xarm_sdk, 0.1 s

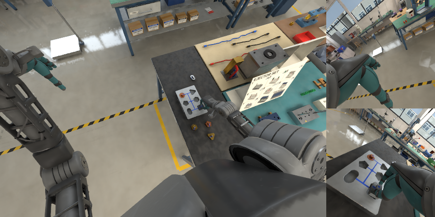R 249 -427 77, 1 0 -100, 97 -24 1, 8, tips 16 31 124, 16 63 125, 7 45 63, -10 43 56. L 642 153 478, 0 0 -100, -100 0 0, 96, tips 15 12 123, 21 -106 124, 4 -106 125, -13 -107 122. Base. Camera 202 -31 834, 25 -18 -95, -59 -81 0
right.set_servo_cartesian([249.2, -426.8, 76.5, 179.7, 0.0, 76.4])
right.set_gripper_position(69)
right.move_thumb(15.6, 31.0, 124.1)
right.move_index(15.8, 63.1, 125.3)
right.move_middle(6.7, 44.6, 62.7)
right.move_ring(-10.0, 43.0, 55.7)
left.set_servo_cartesian([641.6, 153.5, 477.8, 180.0, 0.0, -90.0])
left.set_gripper_position(850)
left.move_thumb(15.1, 12.0, 123.1)
left.move_index(21.1, -105.7, 124.2)
left.move_middle(4.0, -106.2, 125.3)
left.move_ring(-12.5, -106.9, 121.5)
base.move(0.0, 0.0, 0.0)

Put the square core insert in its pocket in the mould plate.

right.set_servo_cartesian([250.4, -426.1, 77.5, 180.7, -1.5, 76.9])
right.set_gripper_position(0)
right.move_thumb(16.0, 42.5, 121.0)
right.move_index(17.3, 51.5, 121.0)
right.move_ring(-10.0, 42.6, 56.0)
left.set_servo_cartesian([641.7, 153.6, 477.9, 180.0, 0.0, -90.0])
